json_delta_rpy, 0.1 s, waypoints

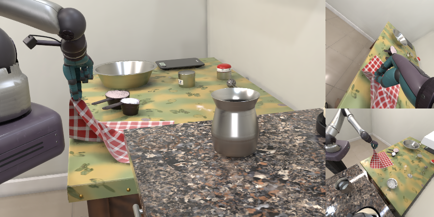R 447 198 151, 1 0 -100, 73 68 0, 0, tips 15 35 124, 22 44 123, 5 45 124, -10 43 56, -22 42 50. Camera -343 -652 483, 77 55 -32, 56 -82 -5

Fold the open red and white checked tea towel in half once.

{"arm": {"position": {"x": 33.2, "y": 31.0, "z": -37.2}, "rotation": {"roll": 0.4, "pitch": 0.2, "yaw": 11.0}, "thumb": {"thumb_x": 1.8, "thumb_y": 13.4, "thumb_z": -4.2}, "index": {"index_x": -1.2, "index_y": -3.9, "index_z": -2.0}, "middle": {"middle_x": -0.3, "middle_y": -5.3, "middle_z": -3.0}, "ring": {"ring_x": -0.4, "ring_y": -0.7, "ring_z": -0.1}, "little": {"little_x": 0.7, "little_y": -0.8, "little_z": 0.6}}}
